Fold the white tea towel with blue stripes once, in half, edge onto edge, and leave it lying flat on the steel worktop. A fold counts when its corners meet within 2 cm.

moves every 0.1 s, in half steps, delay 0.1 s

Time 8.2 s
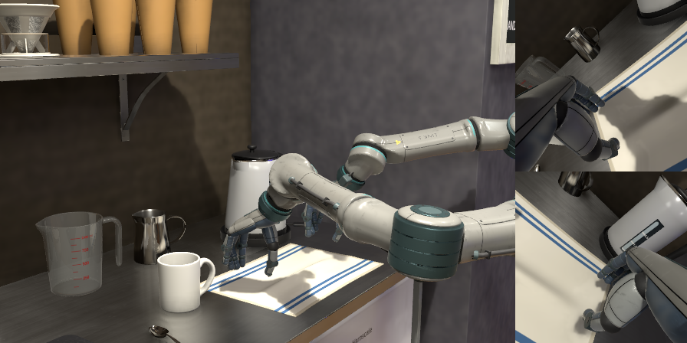C511 R539606612500600500420500560055t515513622i521583623m504583623r488584619l472585606e646548598 L501608559500600500580500440055t515487622i521417623m504417623r488416620l473415605e560566466

R503530505 L501528502
R505542504 L501542502501502502500
R502546503 L501546502
R501538502500502500500 L502540499
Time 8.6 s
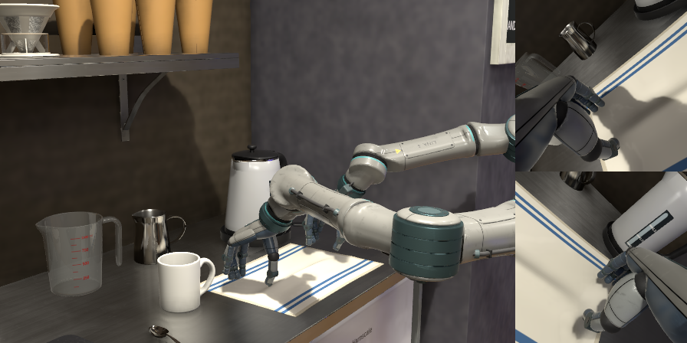C511 R540614613500600500420500560055t515513622i521583623m504583623r488584619l472585606e646551599 L502616560499600500579501439055t515488622i521417623m504417623r488416620l473415605e561566465

R500522500 L499528498
R500510500 L499516498
R500506500 L500510500
R500506500
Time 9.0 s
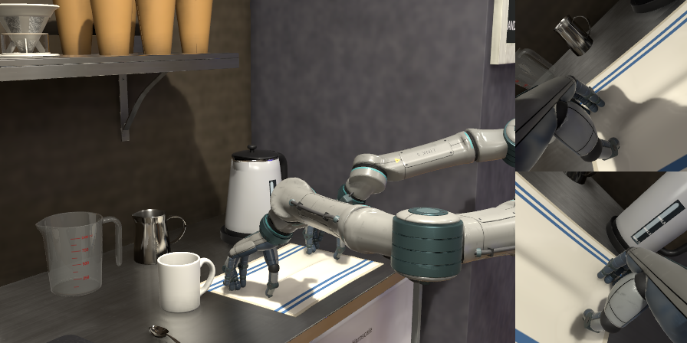C511 R540617612500600500420500561055t515513622i521583623m504583623r488584619l472585606e646552599 L502619559499600500579501439055t515487622i521417623m504417623r488416620l473415605e561566465

R498508501
Lt500502500
hold
Rt499499501 L498508501
hold
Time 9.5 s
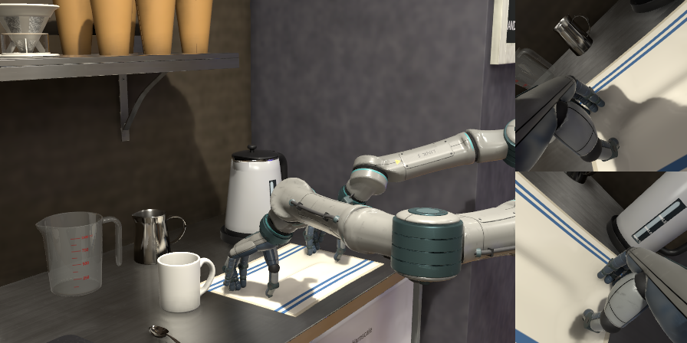C511 R540618612500600500420500561056t515512622i521583623m504583623r488584619l472585606e646553599 L502619559500600500580500439055t515488621i521417623m504417623r488416620l473415605e560566465

Rm500499501r500499500l500499500 Li500501500m500502500l500501500
Rt500504500i500496500m500495500r500495500l500496501 Lt500497501i500505500m500506500r500504500l500504501
R497506499t500505500
R497508499m500495500r500495500l500499500 L499506498i500504500m500506500r500505500l500501500
Ri500497500m500495500r500495500l500497501 Lt501496500i500505500m500506500r500505500l500503501
R498508501i500496500m500495500r500495500 Li500505500m500506500r500505500
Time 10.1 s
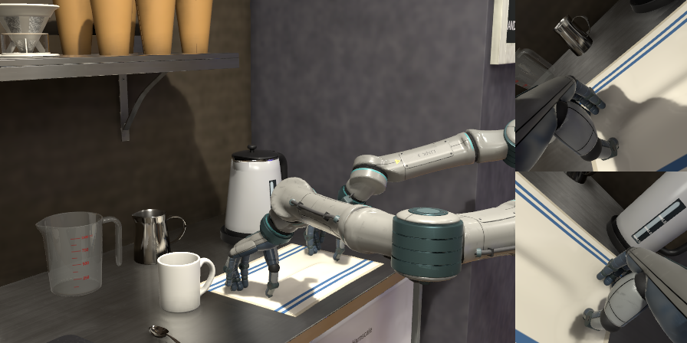C511 R540618612500600500421500561050t515514622i521579623m504579623r488579619l472581606e646553599 L502619559500600500579500439049t514486622i521422623m504423623r488420620l473418606e560566465

Rt500498500i500496500m500495500r500495500l500499500 Lt500501500i500506500m500506500r500505500l500501500
Ri500494500m500495500r500495500l500496501 Li500506500m500506500r500506500l500504501
Ri500493500m500495500r500495500l500495501 Li500506500m500506500r500506500l500505501
Ri500493500m500495500r500495500 Li500506500m500506500r500506500
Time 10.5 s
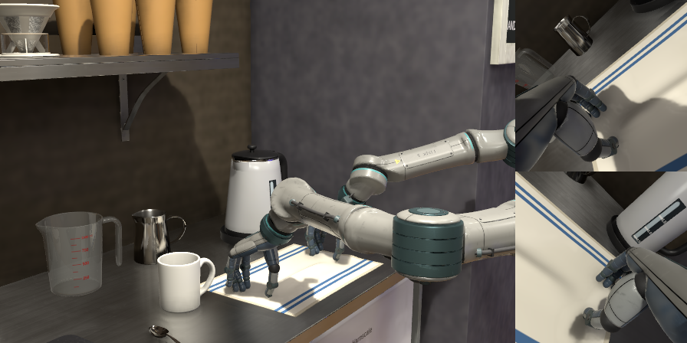C511 R540618613500600500420500561045t516514622i521574623m504573623r488573619l472579607e646553599 L502619559499600500579501439041t515486622i521428623m504430623r488427620l473420607e561566465

Ri500493500m500495500r500495500l500494500 Li500506500m500506500r500506500l500505500
Ri500493500m500495500r500495500 Li500506500m500506500r500506500l500505500
Ri500493499m500495500r500495500l500495500 L498508501i500506499m500506499r500506500l500505500
Ri500493499m500495500r500495500l500493500 Li500506499m500506500r500506500l500507500
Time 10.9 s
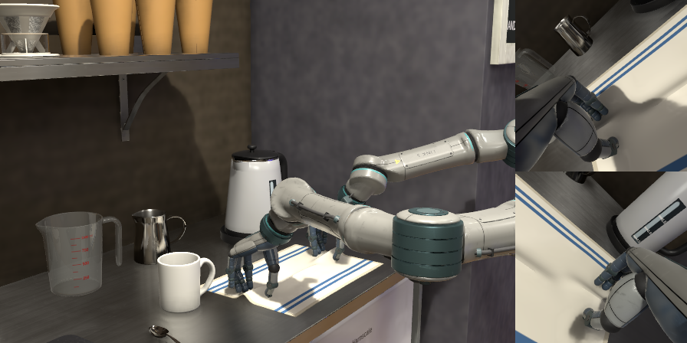C511 R540618613500600500421500561038t516514622i521566623m504568623r488567619l472572608e646553599 L502619559499600500579501439034t515486622i521436623m504437623r488434620l473428608e561566465

Rm500495500r500495500 Lm500506500r500506500l500507500
Rm500495500r500495500l500494500 Lm500505500r500506500
Ri500497499m500496500r500495500l500496500 Li500504499m500506500r500506500l500504500
R499508498i500496499m500496500r500495500l500496500 Li500504499m500505500r500506500l500504500
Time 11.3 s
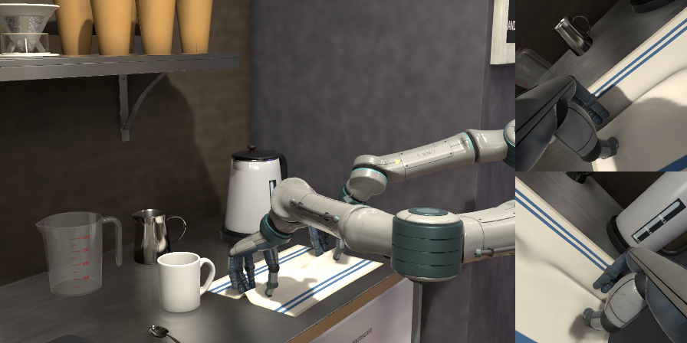C511 R540618613500600500421500561031t516514622i521559622m504561623r488560619l472564608e646553599 L502619559499600500579501439028t514486622i521442622m504445623r488442620l473436608e560566465

Rm500496500r500495500l501496500 L499506498i500504499m500505500r500506500
Ri500502501m500496500r500495500l501496500 Li500503499m500505500r500506500l500504500
Ri500499500m500496500r500495500l500496500 Li500503499r500505499l500503500
Ri500498499m500496500r500495500l500495499 L498508501i500503499l500504500
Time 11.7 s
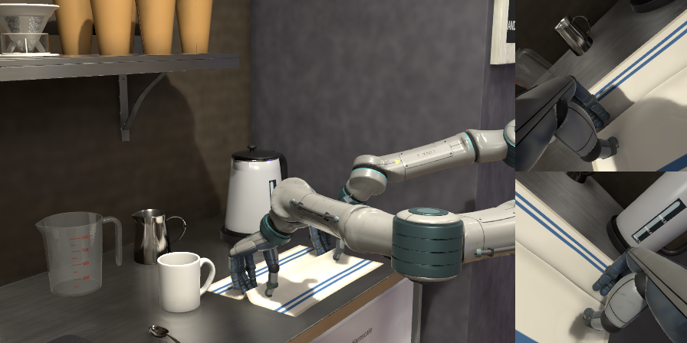C511 R540618613500600500421500561027t515514622i521557622m504556622r488554620l473559608e646553599 L502619559499600500579501439022t515486622i521447621m504451623r488450620l473440608e561566465

Ri500496499m500496500r500495500l500495499 Li500501500l500504500
Ri500497499m500496500 Lr500501500l500504499
Ri500505501m500496500l500499500 Li500501500l500504499
Ri500498499m500496500 Li500503499
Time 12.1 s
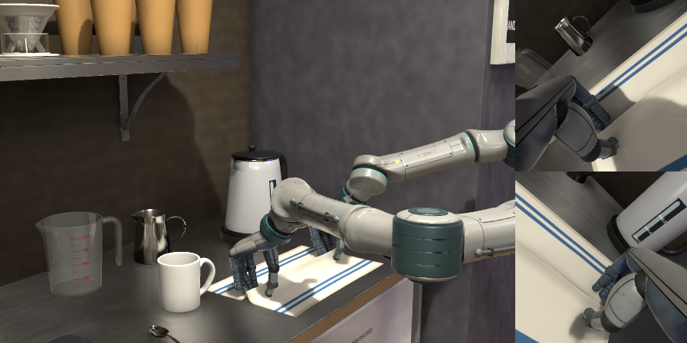C511 R540618613500600500421500561023t515514622i521553621m504552622r488549620l472554607e646553599 L502619559499600500579501439020t514486622i521448620m504453623r488452619l473444607e560566465

Ri500499500 L499506498t501497500i500501500m500501500l499505499
Ri500504501l500496499 Lt501490499i500503499m500503499
Lt501484497i500505498m500504498
Ri500497499 L498506501t501482497i499508497
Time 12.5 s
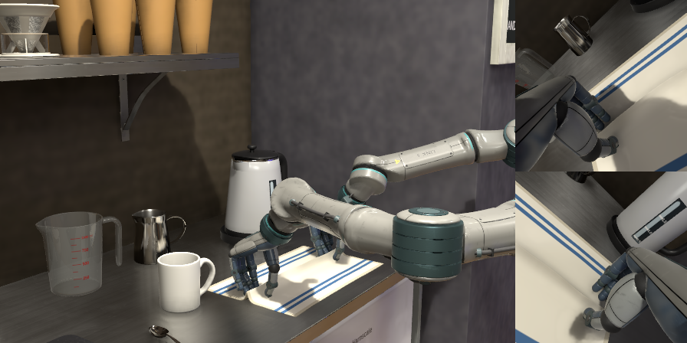C511 R540618613500600500421500561023t515514622i521556621m504548622r488548620l472552607e646553599 L502619559499600500579500439014t515481622i521451619m504455622r488452619l472450606e561566465

Ri500496499 L498506501t501485497i499507497
Lt501490498
Ri500498499 L498506501t501491498
Ri500497499 Lt501491498
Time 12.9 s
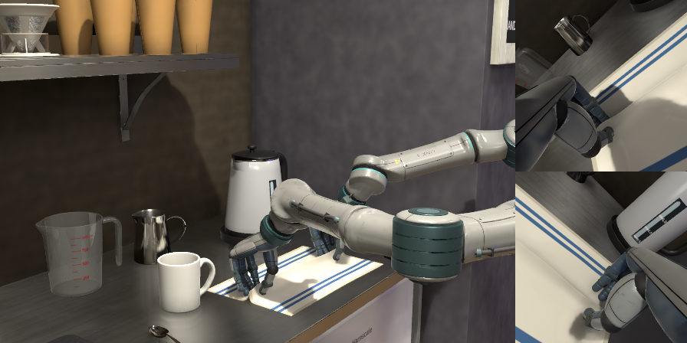C511 R540618613500600500421500561021t515514622i521554621m504547622r488548620l472550606e646553599 L502619559499600500579501439000t515470620i520455618m504457621r488452619l472450606e561566465

hold
Ri500500501
Ri500499500
Ri500498499
Rt500499500i500499500m500501501
Rt500506500i500499500m500499500
Rt500512498i500497499m500498499
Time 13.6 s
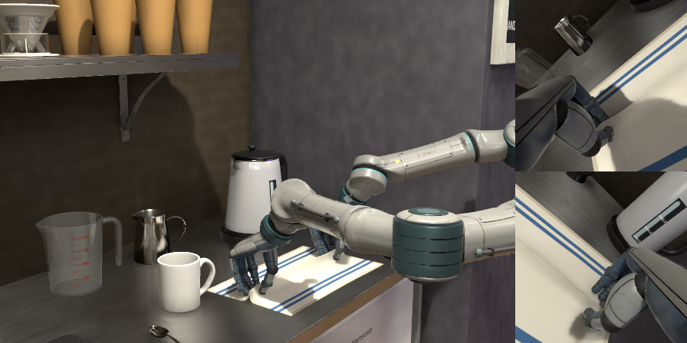C511 R540618612500600500421500561019t515515622i521550619m504548622r488548620l472550606e646553599 L502619559499600500579501439000t515470620i520455618m504456621r488452619l472450606e561566465

R498510501t501516497i499494497m500497498
R498508501t501515497i499493497m500496498
Rt501512498i499494497
Rt501509499
